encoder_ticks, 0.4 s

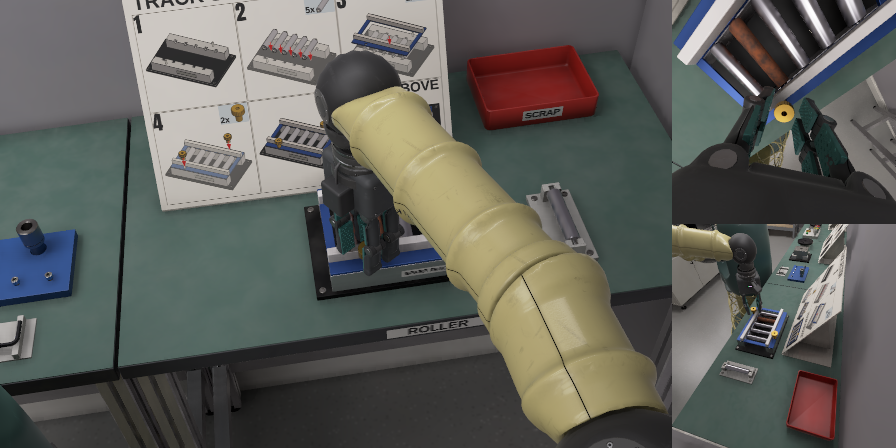R joints 122 33 75 113 116 83 -107, 619 -27 932, -1 0 -100, 3 -100 0, 35. Torso joints 430. Camera 219 -543 1700, 38 55 -74, 77 -63 -7
3433,2428,2897,3335,3363,2994,829,35,430

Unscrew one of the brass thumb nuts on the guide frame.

3470,2420,2852,3336,3387,2962,1135,35,430
